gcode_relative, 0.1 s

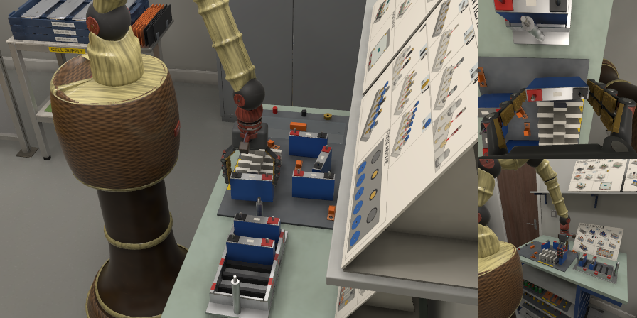R 487 -261 100, -1 0 -100, -100 0 1, 119. Base. Camera 707 -1544 1136, -16 79 -59, 99 16 -4

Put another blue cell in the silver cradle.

G91 G1 X0.3 Y-10.6 Z26.3 A0.0 B0.0 C0.0 S109.0
